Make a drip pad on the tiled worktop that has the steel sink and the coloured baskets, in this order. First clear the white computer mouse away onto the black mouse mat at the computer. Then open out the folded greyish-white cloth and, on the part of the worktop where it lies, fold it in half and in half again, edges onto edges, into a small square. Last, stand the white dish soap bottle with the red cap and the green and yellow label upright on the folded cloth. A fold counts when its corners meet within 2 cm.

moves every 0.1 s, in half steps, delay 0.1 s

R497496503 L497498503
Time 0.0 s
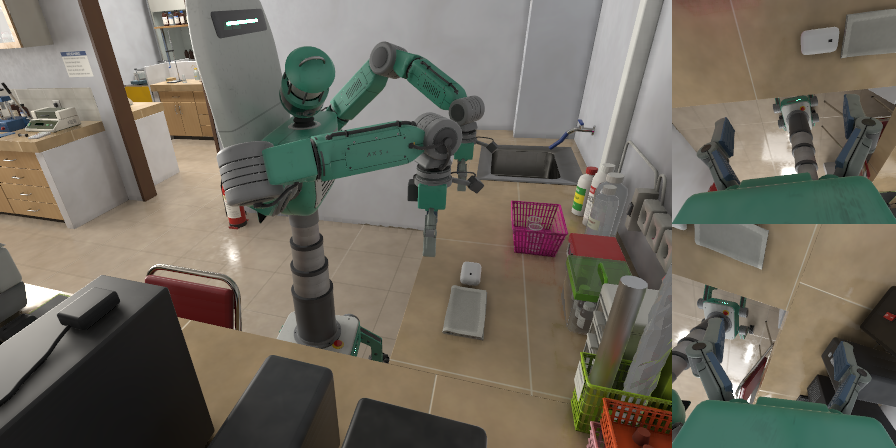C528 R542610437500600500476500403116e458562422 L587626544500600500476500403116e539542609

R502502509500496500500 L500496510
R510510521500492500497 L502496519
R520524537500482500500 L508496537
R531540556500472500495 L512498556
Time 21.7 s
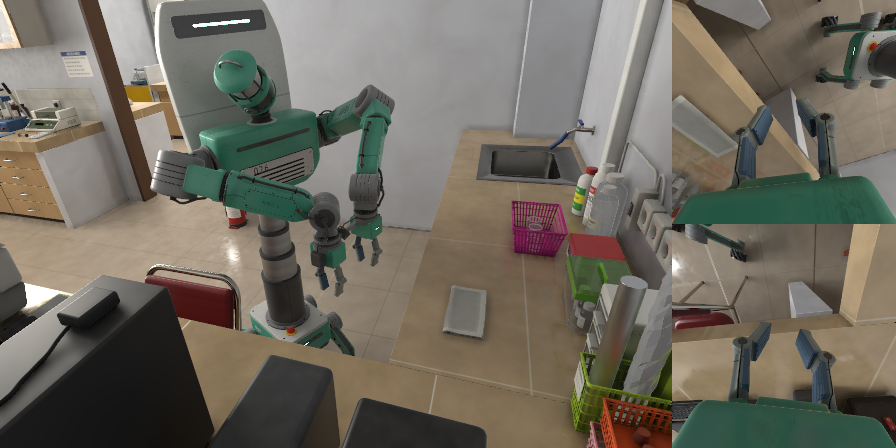C528 R503659460500600500582500443034e422577462 L526659493500600500418500557033e534570572

B567509550
B563508547
B558507542
B551506538
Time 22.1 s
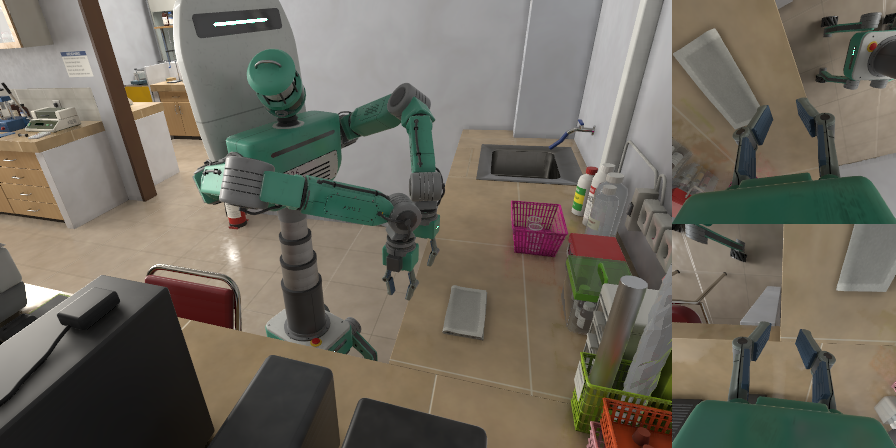C528 R538659456500600500588500453034e462577446 L557659491500600500412500547033e557570570

B544505533
B537504528
B528503521
B519502515
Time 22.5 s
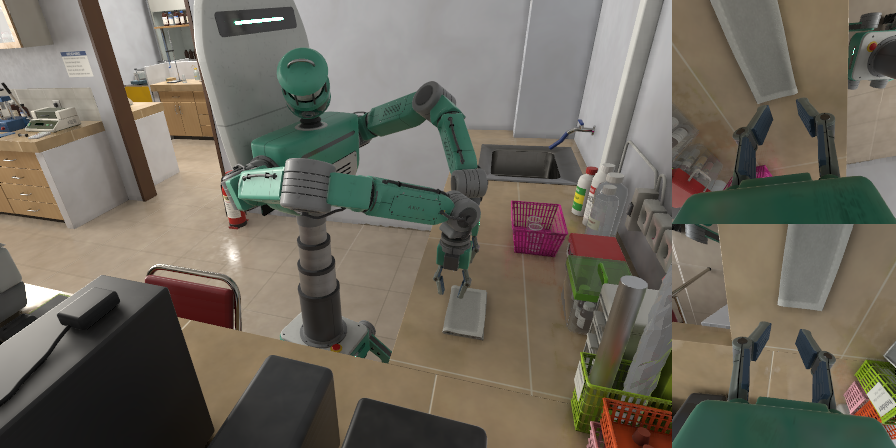C528 R565659455500600500592500461034e487577439 L580659492500600500408500539033e572570570

B510501508
hold
hold
hold
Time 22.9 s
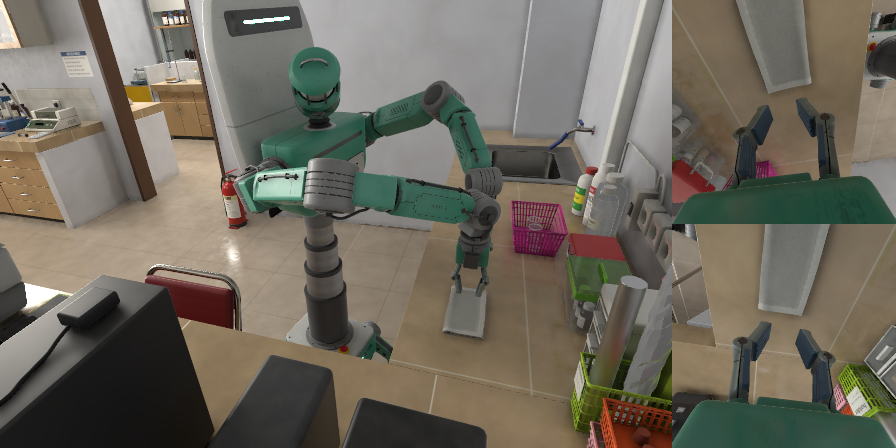C528 R570658455500600500593500463034e491577438 L585659493500600500407500537033e574570570

hold
hold
hold
hold
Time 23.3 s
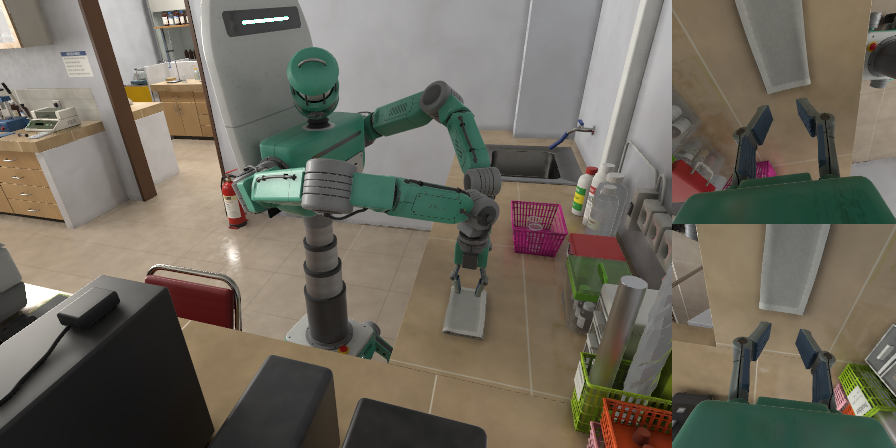C528 R570659455500600500593500463034e491577438 L585659492500600500407500537033e574570570

R499496504
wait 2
R504512501 L503512503
R511530498 L508530500
R519556496500498500500 L517556496500498500500
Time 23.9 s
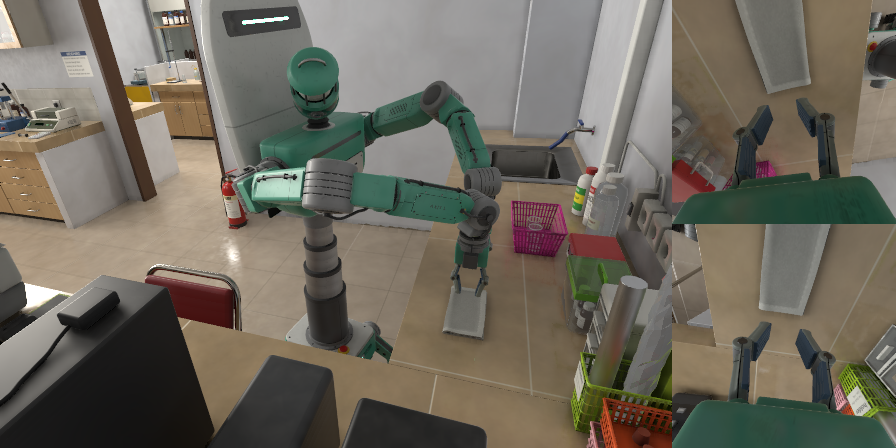C528 R570660455500600500593500463034e493579438 L585660493500600500407500537033e574572570

R528576492 L524576493
R531588490500496500500e542568515 L528586492498498500500
R530584492e541572517 L528584494498498500500
R524564495e530560515 L519566496
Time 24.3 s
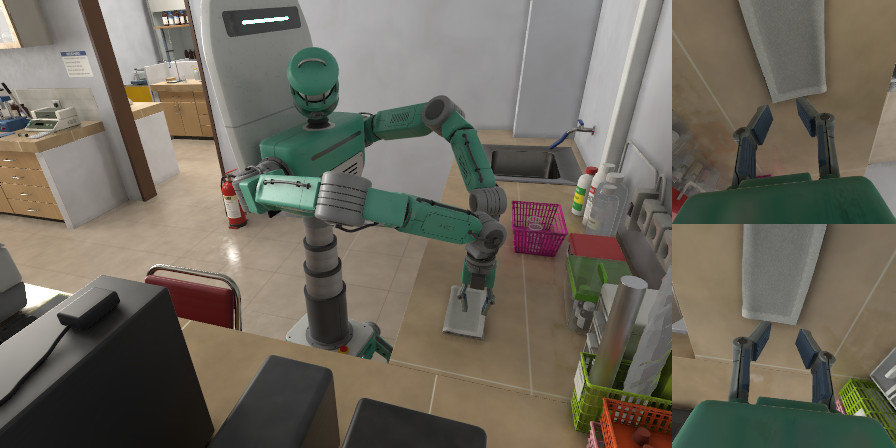C528 R577679453499600500594501465034e500590441 L591679490500600500406500535033e576585565

R515542499 L511542498500498500500
R506516501 L504516501
R500502502
L499496504498500498500
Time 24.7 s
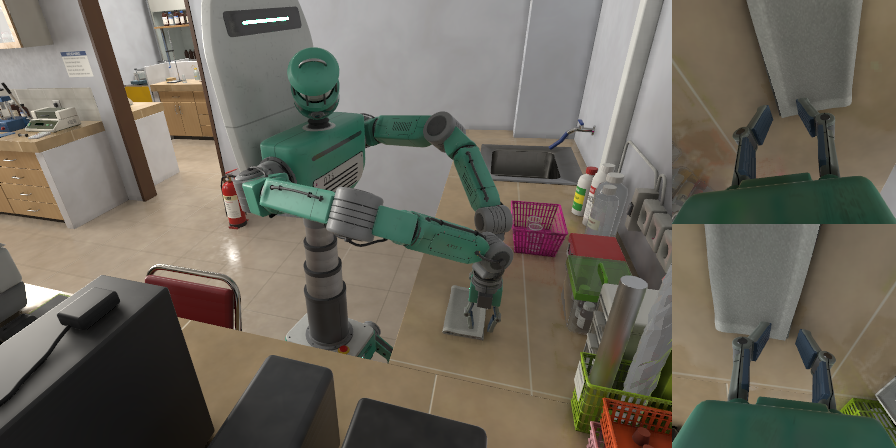C528 R579685452500600500594500465034e502595442 L593685490499600500406499534033e576591564

hold
R500496502
R500498502500498500497 L499498504
R499502504 L499502504
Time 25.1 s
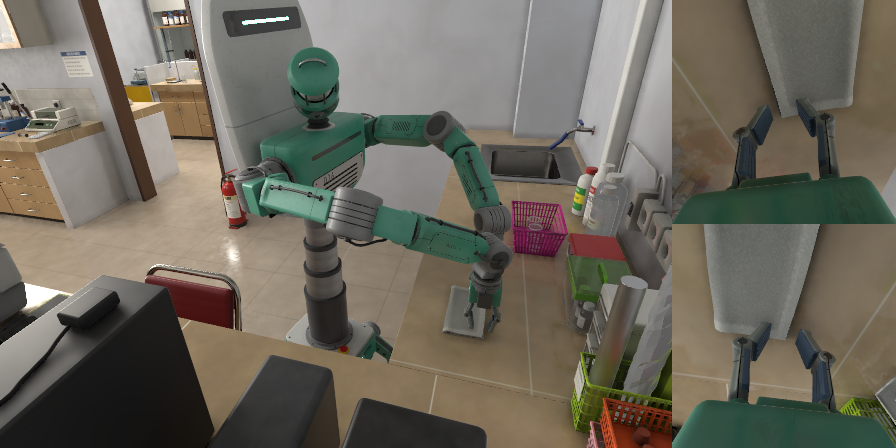C528 R579685452500600500594500466034e502595442 L593685490500600500406500534033e576591564

R497506505500500500500 L499506506
R497508505 L499508506
R497508505 L499508506
R499508504 L499508504
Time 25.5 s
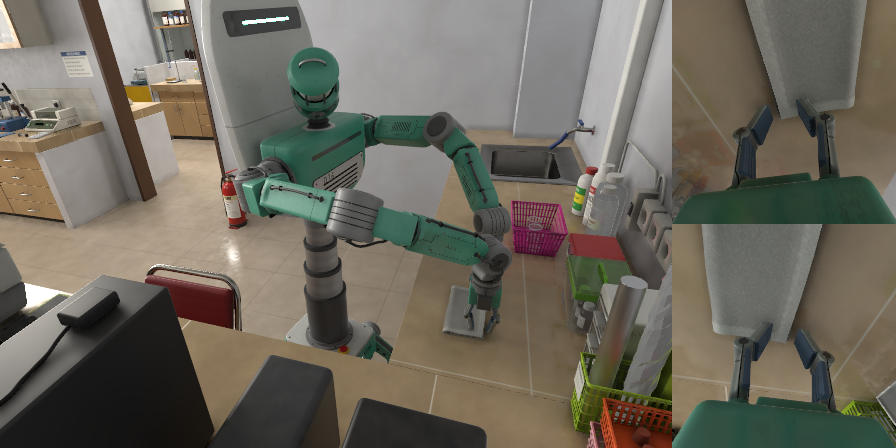C528 R579687453500600500594500466031e503596443 L593687490500600500406500534033e576592564

R499508504 L500508502
R498508502 L500510502
R498508502 L497508503
R498508502 L497508503
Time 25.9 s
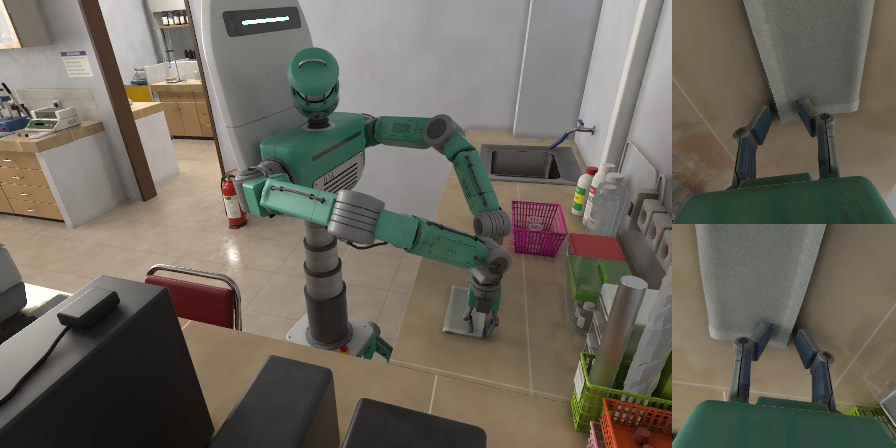C528 R579689453500600500594500466031e503597443 L593689490500600500406500534033e576593563

R500510502498502500494 L497510503500500500492
R497508503 L495508503
R500496502500498500500 L502498502
hold
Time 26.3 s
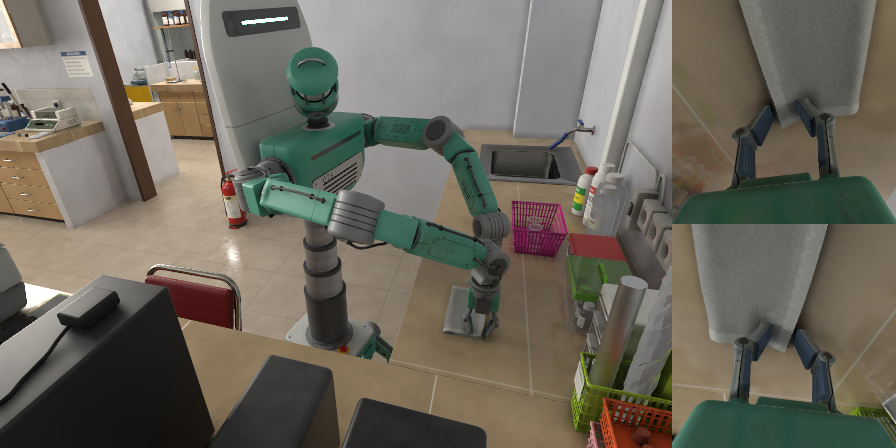C528 R579690453500600500594500466030e503597443 L593690490500600500406500535032e575594563

hold
hold
L497498503
hold
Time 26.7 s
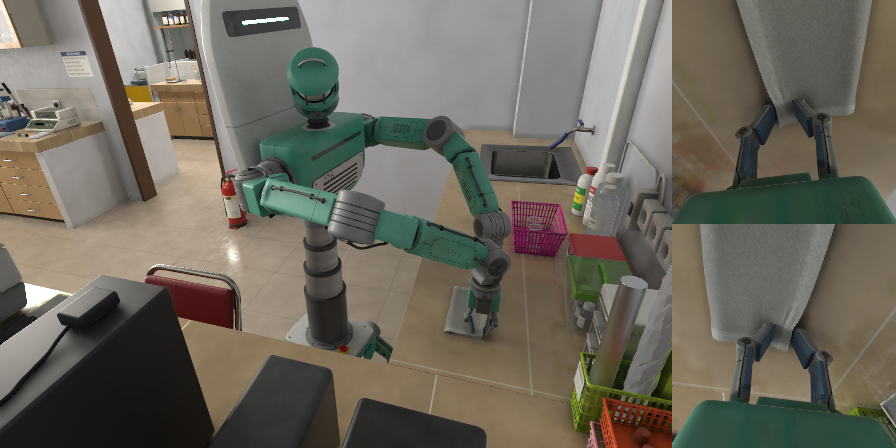C528 R579689453500600500594500466025e503597443 L593689490500600500406500534024e575594563

R498500502500502500493 L497498503500500500493
R495498503 L495500505
R493498505500500500493 L492500507500500500493
R491500504 L490500506
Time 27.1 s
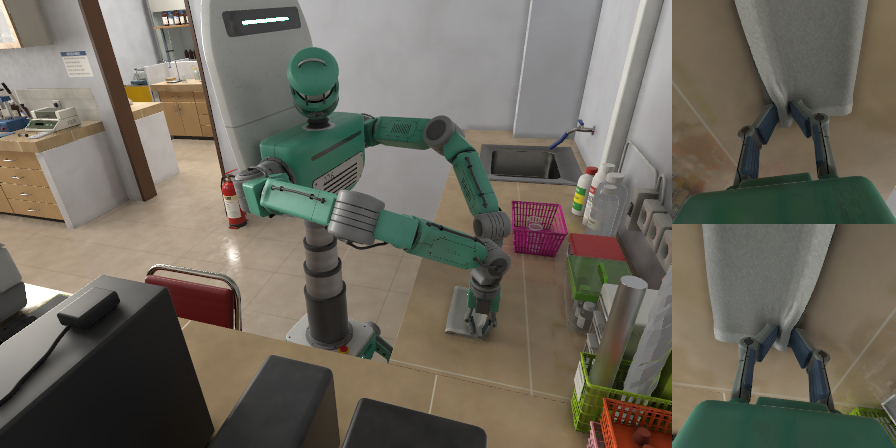C528 R578689453500600500594501466012e503597443 L592690490500600500406500534011e575594563

R491498504500500500494 L490498506498500500494
R490498506500500500494 L490498506498500500494
R491498504 L492498507
hold
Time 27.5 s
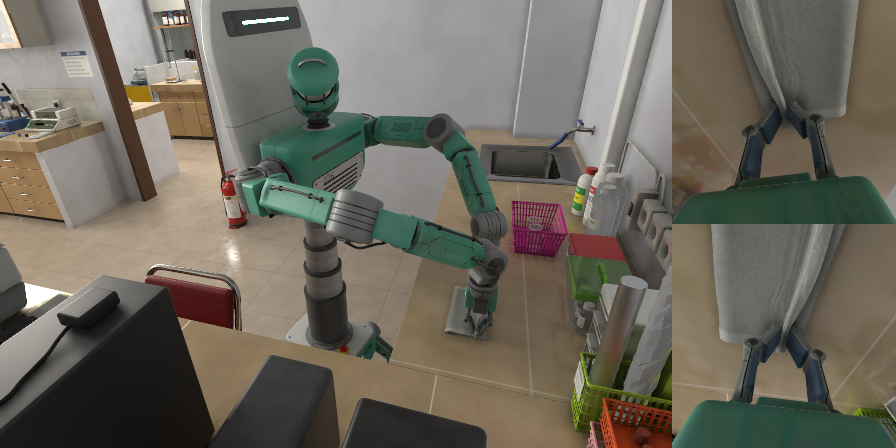C528 R577690453500600501594500466006e502596442 L591690491500600499406500534005e576592564

R495494503 L497494503
R497484503500500500490 L497484503500500500490
R493472505 L492472507
R486456507 L486456509
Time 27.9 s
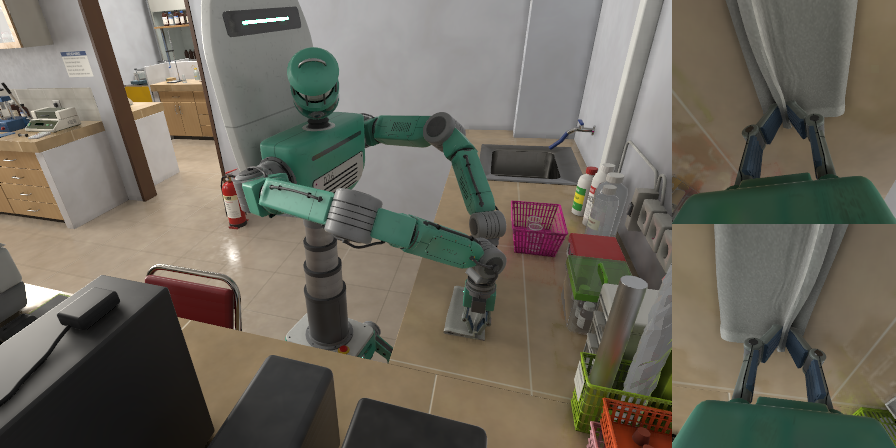C528 R576688453500600501594501466005e501594441 L590688491500600499406500534004e575589564

R477446511 L479448512
R473448512e476470487 L473448512
R473460512e480480487 L473460512502500500500
R484478509e489492493 L482478508
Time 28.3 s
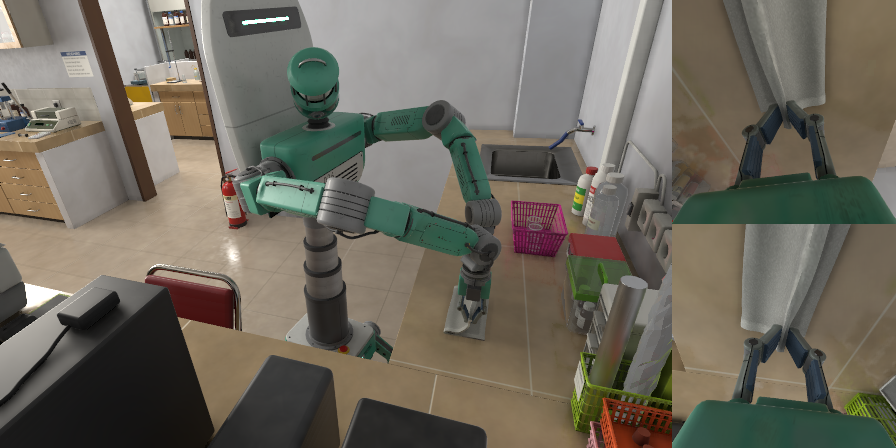C528 R571678455500600501594500466005e496587438 L585678493500600499406500534004e574580566

Re500502500 L493492505
R500498502
hold
hold
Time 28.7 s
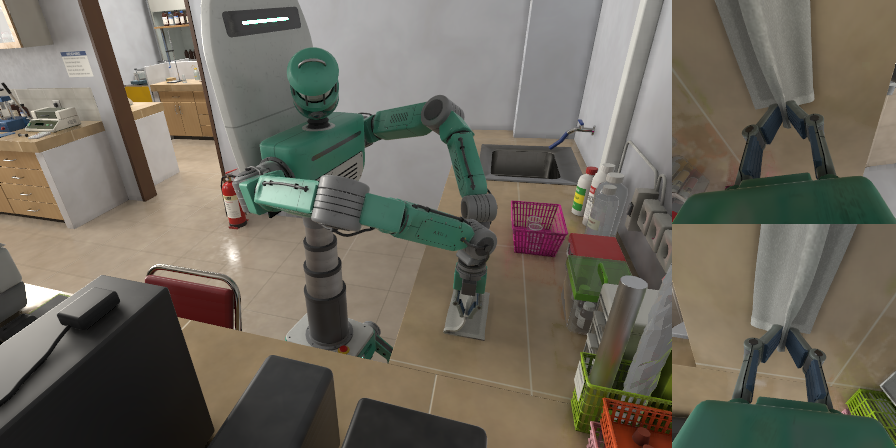C528 R570677456499600501594501466005e496586438 L585677493500600500406500534004e574579566

R490492506497500495500 L490492506497500495500
R479488510495500493500 L479488510495500493500
R460480516494500489500 L462482516496500489500
R446478521495500487500 L448480523497500487500
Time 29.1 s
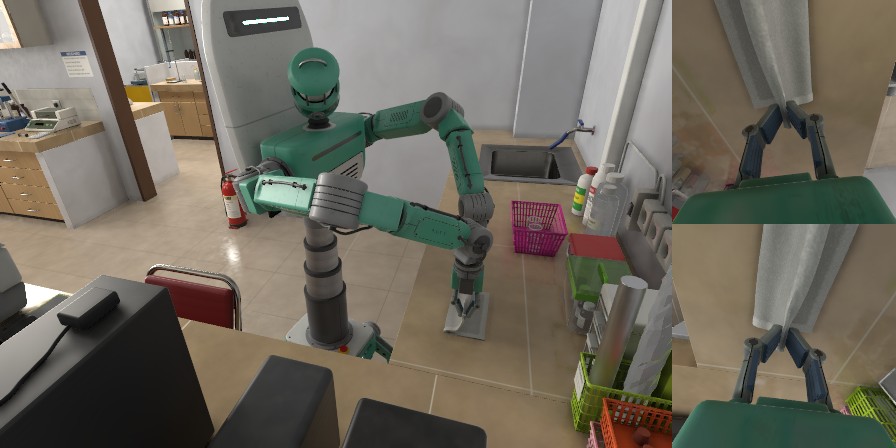C528 R568676457503600499594497466005e492582437 L582676494503600498406504534004e572573566

R437484525495500487500e454472477 L437484527497500487500e464450496
R435494526496500491500e459480481 L432494528496500491500e464460494
R435508526497500493500e467488484 L435508526495500493500e475478492
R439520527497500493500e474494486 L439520525497500493500e486496491
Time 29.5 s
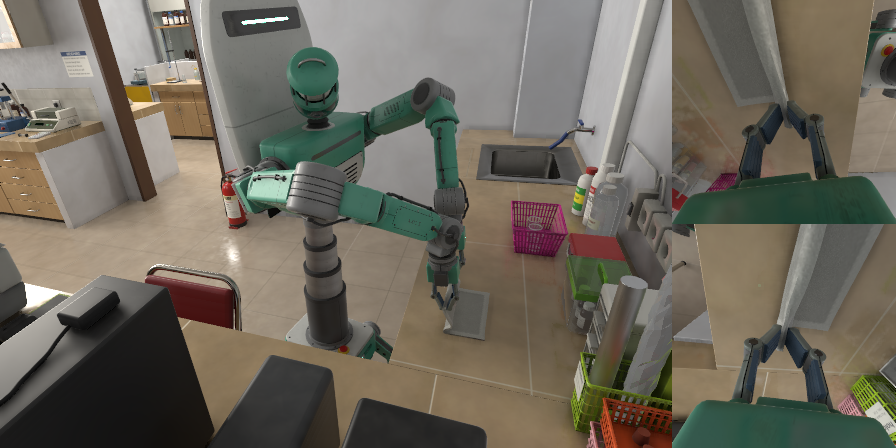C528 R553675462512599495593487466005e482576432 L567675499512599495407513534004e564564565

R445532525497500493500e482506488 L445532525498500491500e495514487
R452542520497500493500e492514490 L452544520498500491500e498526483
R464548515497500493500e500522492 L464548516497500493500e498534479
R473544512497500493512e504526493 L473544512497500495512e500534482
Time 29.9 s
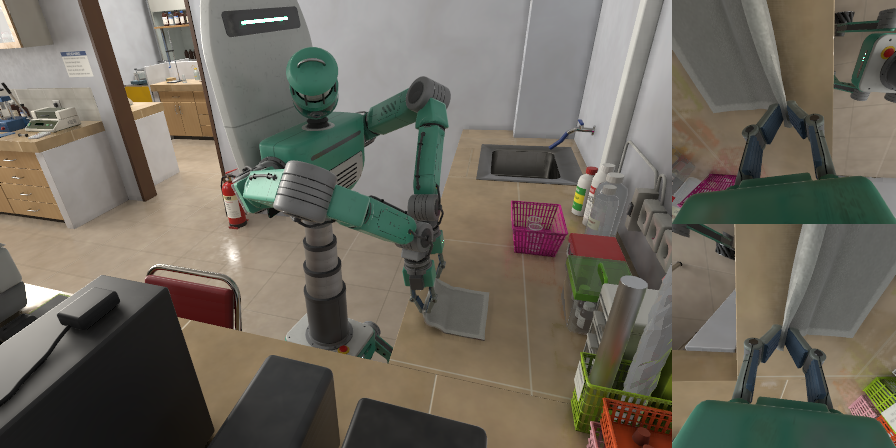C528 R544682465517598494592482466005e480577431 L558682503517598494408518534004e562567562

R481528510497500495500 L481528510497500495500e503526488
R484512509498500498528 L484512509497500497528e505518495
R486492507 L486494507e508508502
R486480507500500500513 L486480509500500500527e514502509
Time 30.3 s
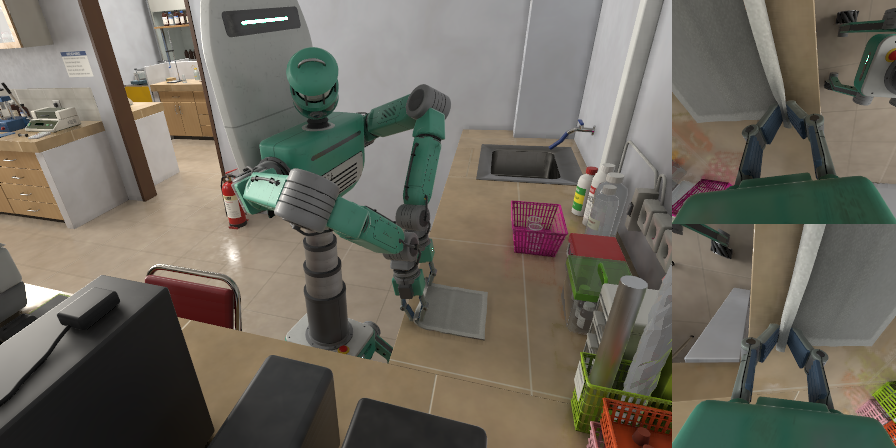C528 R540688467520598493592479466031e480580430 L554688504520598492408521533013e563570561

R488458508502500502500 L486458507502500502500e534502524
R488444508503500507500 L489444506503500507500e542498534
R493444505502500509500 L495444505504500509500e536496533
R497456503502500509500 L499456504504500509500
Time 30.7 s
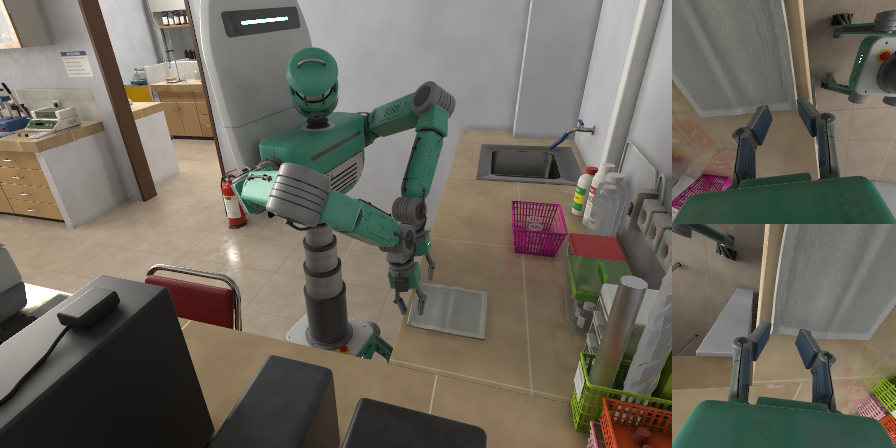C528 R538679468517598494592482466034e476574430 L552679505517598493408518534034e569568567

R500476502503500507500 L500476502
R500490502
hold
hold
